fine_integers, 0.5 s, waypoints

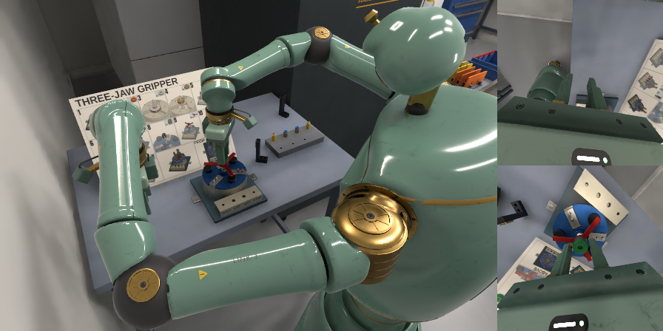R 507 60 133, 0 -1 -100, -38 92 -1, 34. L 520 323 169, -1 1 -100, 83 -56 -1, 28. Base. Camera 77 567 685, 42 -62 -67, -83 -56 0
50708,6045,13253,6114,-30792,107,3397,51979,32344,16870,-27645,-14665,56,2839,0,0,0

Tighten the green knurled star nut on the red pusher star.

50744,6090,13206,6229,-30769,111,103,51987,32355,16842,-27643,-14665,57,2839,-4,-11,0
